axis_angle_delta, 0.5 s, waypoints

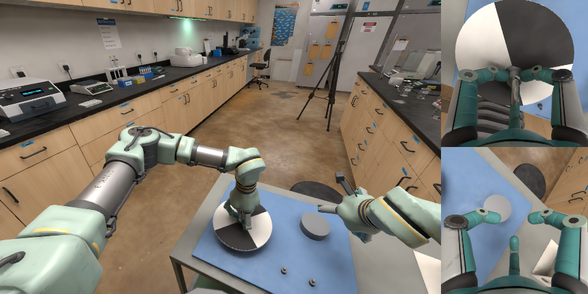R 549 -151 163, 64 8 -77, 19 -98 5, 49, tips 0 -33 134, 28 16 133, -28 16 133. L 489 117 62, -1 0 -100, 88 -48 0, 19, tips 0 18 131, 15 -9 132, -15 -8 132. Base. Camera 109 35 601, 77 33 -55, 39 -92 0

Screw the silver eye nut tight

right position: 0.0 0.0 0.0; rotation: 0.01 0.99 -0.12 0.5; gripper: 4.9; thumb: 0.0 0.0 0.0; index: 0.0 0.0 0.0; middle: 0.0 0.0 0.0
left position: 0.1 0.0 0.2; rotation: -0.01 0.00 -1.00 71.2; gripper: 0.4; thumb: 0.0 -0.5 -0.3; index: -0.9 0.7 -0.7; middle: 0.9 0.3 -0.6
base: 0.0 0.0 0.0
